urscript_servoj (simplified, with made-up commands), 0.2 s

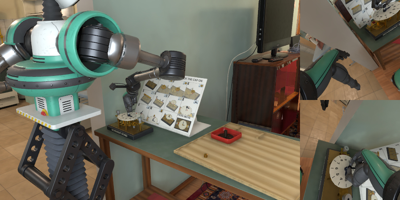R joints 71 19 -101 93 54 -39 26, 410 111 928, 2 0 -100, 47 88 1, 3, tips 17 33 107, 18 58 108, 7 45 63, -10 43 56, -22 42 51. L joints -57 20 37 138 45 -53 -8, 229 382 941, 0 1 -100, -100 0 0, 96, tips 15 12 123, 21 -106 124, 4 -106 125, -13 -107 122, -28 -104 102. Torso joints 397. Base. Camera -470 -890 1390, 69 66 -29, 68 -73 -5
right: servoj([1.2453, 0.3327, -1.7669, 1.6202, 0.9342, -0.6814, 0.4465])
right: rq_move(246)
right: set_thumb([0.017, 0.033, 0.107])
right: set_index([0.018, 0.058, 0.108])
right: set_middle([0.007, 0.045, 0.063])
right: set_ring([-0.010, 0.043, 0.056])
right: set_little([-0.022, 0.042, 0.051])
left: servoj([-0.9918, 0.3564, 0.6413, 2.4163, 0.7901, -0.9319, -0.1363])
left: rq_move(0)
left: set_thumb([0.015, 0.012, 0.123])
left: set_index([0.021, -0.106, 0.124])
left: set_middle([0.004, -0.106, 0.125])
left: set_ring([-0.013, -0.107, 0.122])
left: set_little([-0.028, -0.104, 0.102])
set_torso([0.397])
set_base([0.000, 0.000, 0.0000])

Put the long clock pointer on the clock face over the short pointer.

right: servoj([1.2307, 0.3257, -1.7749, 1.6021, 0.9233, -0.6654, 0.4344])
right: rq_move(255)
right: set_thumb([0.018, 0.039, 0.104])
right: set_index([0.020, 0.051, 0.104])
right: set_little([-0.021, 0.041, 0.052])
set_base([0.000, 0.000, -0.0002])
